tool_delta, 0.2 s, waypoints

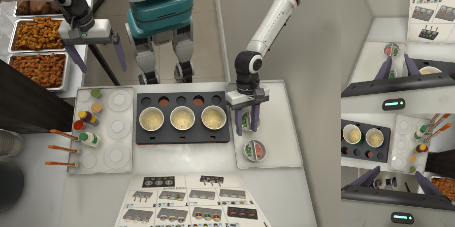R -239 569 342, 1 98 -20, -100 0 -3, 128. L 269 697 150, 18 75 -63, -96 0 -27, 46. Camera 807, -2 96 30, 100 2 0

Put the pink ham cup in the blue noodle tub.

R500500500500500500500 L511475519489496512474
